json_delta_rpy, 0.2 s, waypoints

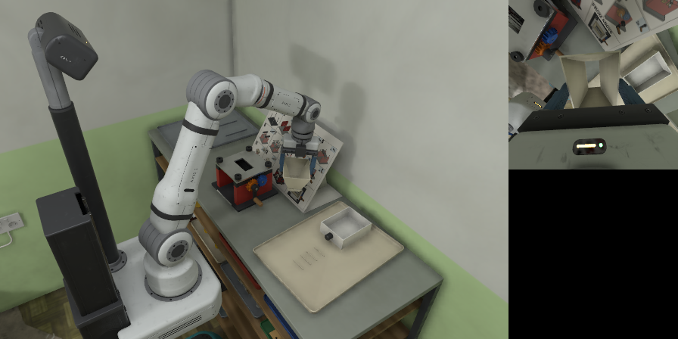R 555 89 225, -7 3 -100, 81 -58 -7, 89. Base. Camera -123 -750 1018, 42 68 -60, 85 -52 0

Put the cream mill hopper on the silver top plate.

{"arm": {"position": {"x": -18.4, "y": 63.0, "z": -0.3}, "rotation": {"roll": 2.1, "pitch": 0.2, "yaw": 14.5}, "grip": 0.72}}
